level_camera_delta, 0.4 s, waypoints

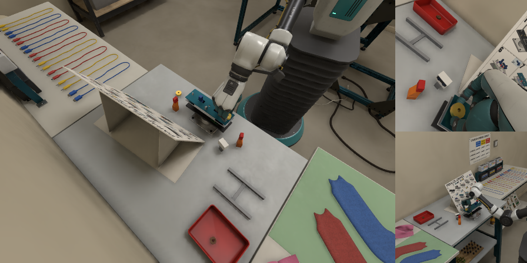R 116 519 364, 7 100 2, -61 6 -79, 9, tips 14 29 124, 16 64 125, 7 43 69, -10 40 61, -21 39 56. Base. Camera 630, 2 87 50, 100 -2 0

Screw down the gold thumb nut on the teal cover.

R501500500507608503491t504514496i502486496m500500496r500501496l500500497 B500500500
